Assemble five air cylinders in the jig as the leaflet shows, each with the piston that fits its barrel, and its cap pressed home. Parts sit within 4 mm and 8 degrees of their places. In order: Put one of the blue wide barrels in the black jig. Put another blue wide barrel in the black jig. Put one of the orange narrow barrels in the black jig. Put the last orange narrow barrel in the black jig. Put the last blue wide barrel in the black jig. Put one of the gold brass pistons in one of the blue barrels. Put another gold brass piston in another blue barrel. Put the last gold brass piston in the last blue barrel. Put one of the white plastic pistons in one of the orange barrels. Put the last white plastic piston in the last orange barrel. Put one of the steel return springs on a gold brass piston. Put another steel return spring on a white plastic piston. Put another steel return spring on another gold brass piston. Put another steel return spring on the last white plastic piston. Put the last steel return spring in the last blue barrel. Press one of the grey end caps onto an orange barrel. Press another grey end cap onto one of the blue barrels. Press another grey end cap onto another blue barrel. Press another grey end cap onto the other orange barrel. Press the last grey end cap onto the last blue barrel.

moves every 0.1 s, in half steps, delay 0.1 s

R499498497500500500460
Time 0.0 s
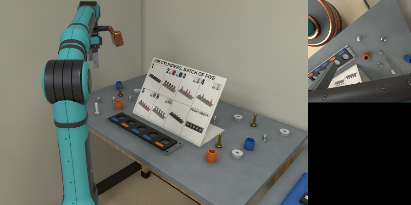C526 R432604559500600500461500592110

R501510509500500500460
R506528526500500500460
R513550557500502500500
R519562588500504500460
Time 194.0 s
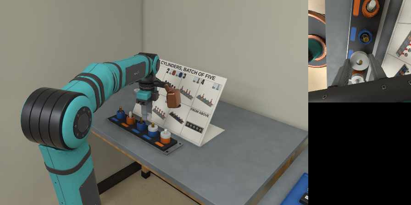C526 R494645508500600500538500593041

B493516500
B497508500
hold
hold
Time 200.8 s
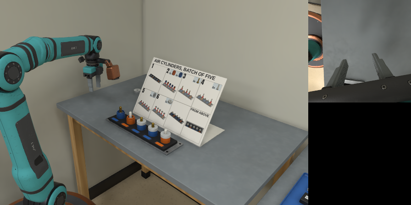C526 R425644581500600500538500593056

B483542500
B486534500
B490525500
B494515500
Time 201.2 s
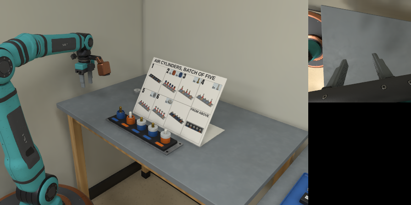C526 R412644593500600500538500593056

hold
hold
hold
hold
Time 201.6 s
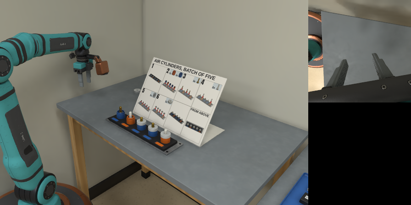C526 R411644595500600500538500593056

R500496500
R512490504
R529484512
R561492527
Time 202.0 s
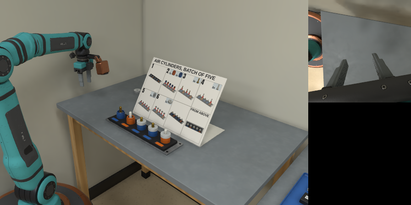C526 R412644596500600500537500593056

R590506541
R611522550
R619528554500502500500
R619530554
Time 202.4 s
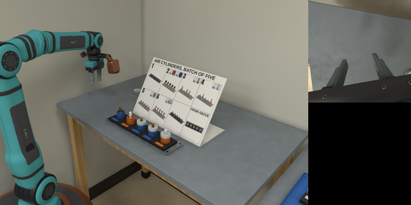C526 R426645603499600500537500593056

R619530555
R619532557
R619534559
R622534560
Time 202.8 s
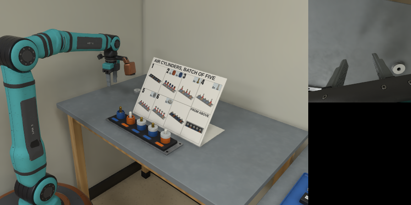C526 R447651612499600500538501592056

R621534558501502497500
R620532556
R613530555
R595530547
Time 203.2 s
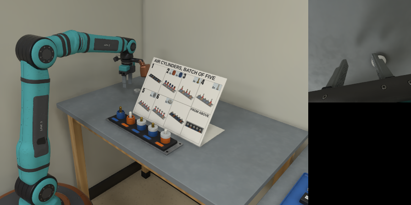C526 R467657623499600500539501592056

R569530534
R538522519
hold
hold
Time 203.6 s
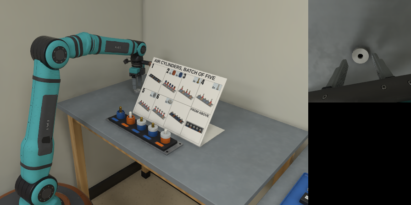C526 R479662629499600500539500592056

hold
R497502499
R496508500
R496516500
R497524499
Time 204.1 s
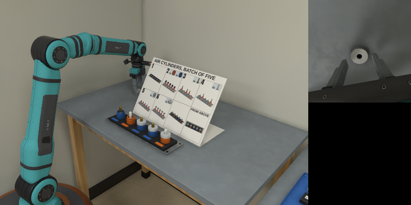C526 R479663629500600500539500592056

R499526498
R501524497
R499514498
hold
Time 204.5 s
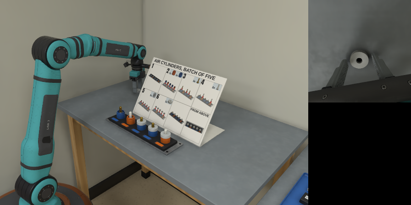C526 R479667629500600500539500592056

hold
R499496498500500500476
hold
hold
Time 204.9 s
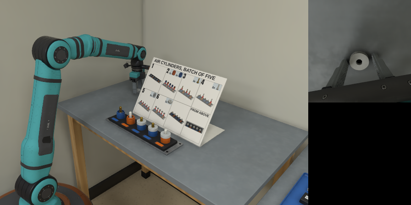C526 R478668629500600500539500592055

hold
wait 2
R497480493
R490462487499502498500
R466444466498504496500
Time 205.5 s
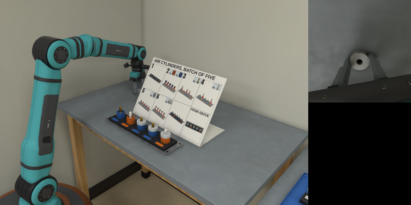C526 R479668629499600500539500592041

R440442445498506496500
R419446424498506494500
R411448413498506495500
R409452408497506495500
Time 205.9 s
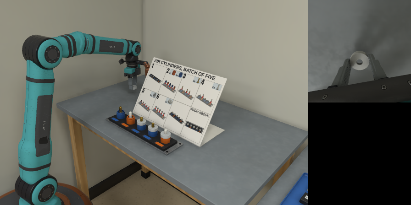C526 R471659622502600499542500591041

R410452403498506496500
R418454395499508498500
R427456389497508499500
R445460380498506501500
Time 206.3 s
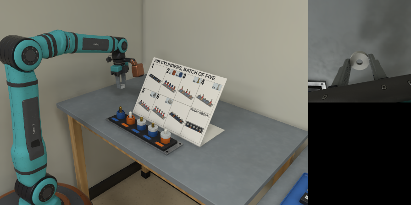C526 R456651606505600498545499589041

R467466373498504501500
R495474369
R521482368500500500500
R541488370500498500500
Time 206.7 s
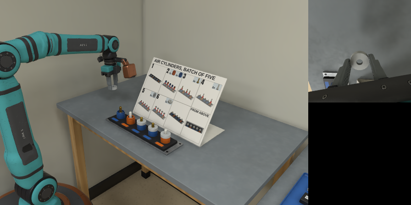C526 R449646585504600498548500588041

R553492373499494503500
R561496373499494503500
R566500377499492503500
R568502379501492502500
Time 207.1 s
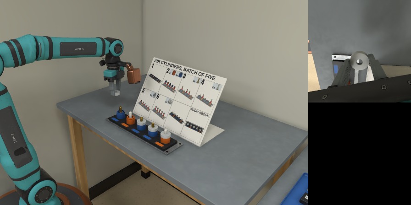C526 R457644564503600499546500589041

R567500381501492502500
R567498381501492502500
R564498382
R553506399498494501500
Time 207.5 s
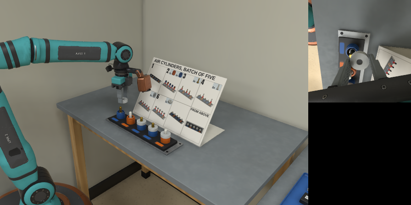C526 R468645544501600500542499591041

R539514421498496501500
R524514455
hold
R504500494
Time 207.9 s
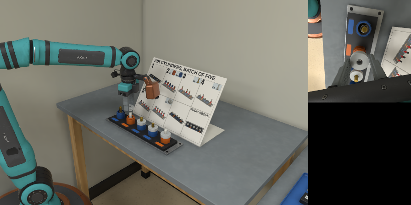C526 R475647529500600500539500592041

hold
hold
R502502499
R502510499
R502522499
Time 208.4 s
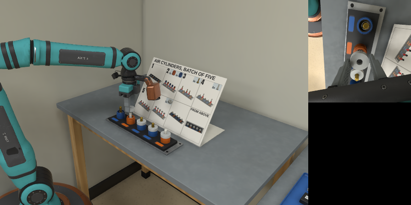C526 R476647529500600500539500592041

R502532499
R500538500
R497540499
R496538500
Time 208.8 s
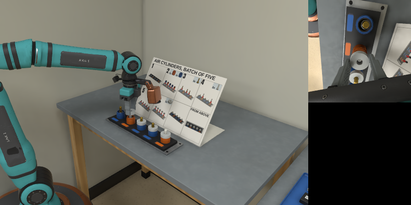C526 R477652529500600500539500592041

R496536500
R496524500
R497510499
R497498499
